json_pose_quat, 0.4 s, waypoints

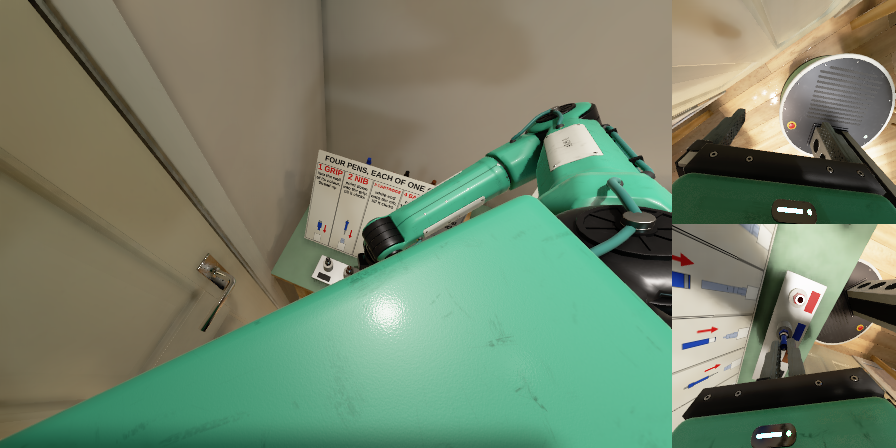R 297 -229 907, 0 -1 -100, -95 32 0, 11. L 130 289 646, 0 0 -100, 0 -100 0, 110. Base. Head -26 60. Camera 112 -29 1618, 45 -22 -87, -43 -90 0
{"right": {"position": [0.297, -0.229, 0.907], "rotation": [0.002, 0.584, -0.811, 0.004], "gripper": 0.011}, "left": {"position": [0.130, 0.289, 0.646], "rotation": [0.000, 1.000, 0.000, 0.001], "gripper": 0.110}, "base": [0.000, 0.000, 0.000], "head": [-0.450, 1.050]}

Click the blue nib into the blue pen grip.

{"right": {"position": [0.297, -0.229, 0.903], "rotation": [0.003, 0.584, -0.811, 0.005], "gripper": 0.000}}
